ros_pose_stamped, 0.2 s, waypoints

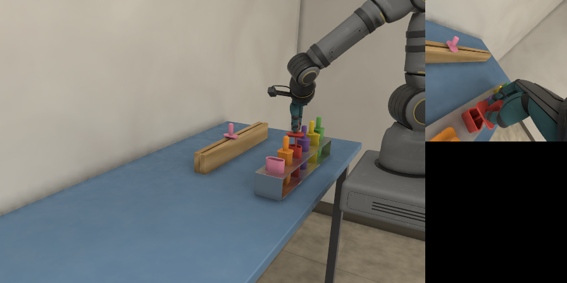R 360 -2 158, 1 -4 -100, 28 -96 4, 10, tips 13 27 104, 20 50 106, 5 51 105. Base. Camera 7 1024 452, 50 -81 -30, -85 -53 1
pose: {position: {x: 0.3601, y: -0.0024, z: 0.1583}, orientation: {x: 0.990, y: 0.142, z: 0.002, w: 0.020}}
gripper: {position: 0.0104}
thumb: {thumb_x: 0.0132, thumb_y: 0.0272, thumb_z: 0.1043}
index: {index_x: 0.0199, index_y: 0.0497, index_z: 0.1056}
middle: {middle_x: 0.0049, middle_y: 0.0507, middle_z: 0.1048}
base: {forward: 0.0000, left: 0.0000, turn_left: 0.000}

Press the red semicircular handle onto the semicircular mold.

pose: {position: {x: 0.3597, y: -0.0018, z: 0.1335}, orientation: {x: 0.990, y: 0.142, z: 0.003, w: 0.019}}
gripper: {position: 0.0000}
thumb: {thumb_x: 0.0132, thumb_y: 0.0313, thumb_z: 0.1033}
index: {index_x: 0.0192, index_y: 0.0478, index_z: 0.1049}
middle: {middle_x: 0.0049, middle_y: 0.0488, middle_z: 0.1040}
base: {forward: 0.0000, left: 0.0001, turn_left: 0.000}
